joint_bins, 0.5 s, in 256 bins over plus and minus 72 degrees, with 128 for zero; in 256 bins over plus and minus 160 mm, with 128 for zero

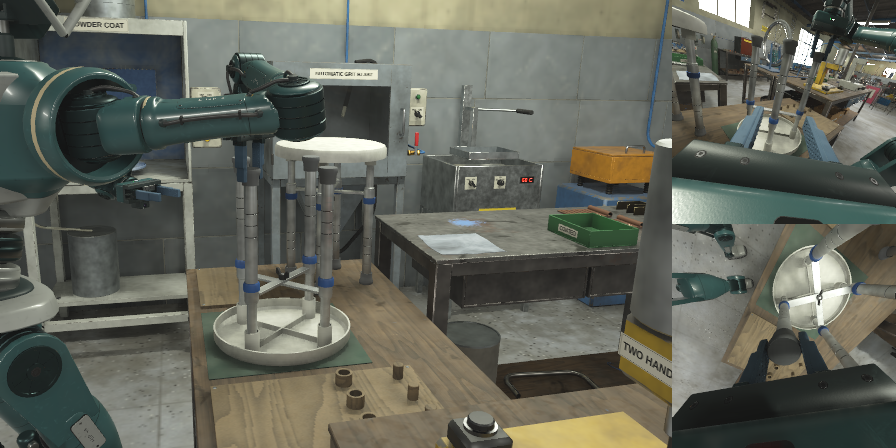R joints 100 55 -84 117 -78 100 -34, 391 -219 396, 0 0 -100, 99 12 0, 40. L joints 70 59 -103 90 13 54 -129, 458 143 292, 12 -99 0, -99 -12 0, 56. Torso joints 447. Base. Camera -476 -1082 607, 78 58 -25, 60 -80 2

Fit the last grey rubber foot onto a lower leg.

126 128 127 128 125 126 127 70 128 128 128 128 128 128 128 129 128 128 128 128
